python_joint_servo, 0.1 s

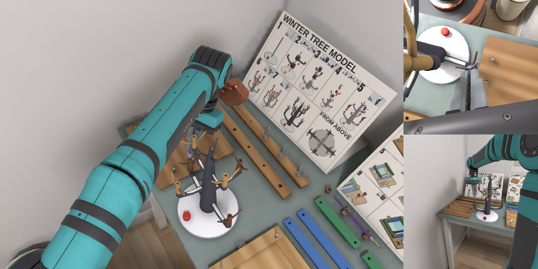R joints 25 0 101 3 101 8, 530 -202 157, -32 20 -93, 55 84 0, 3. Base. Camera 16 -215 925, 58 -1 -81, -2 -100 0
arm.servo_j([0.429, -0.003, 1.766, 0.055, 1.757, 0.147])
arm.gripper.move(0.003)
base.move(0.000, 0.000, 0.000)

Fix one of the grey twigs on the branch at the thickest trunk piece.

arm.servo_j([0.431, -0.001, 1.779, 0.057, 1.741, 0.150])
arm.gripper.move(0.000)
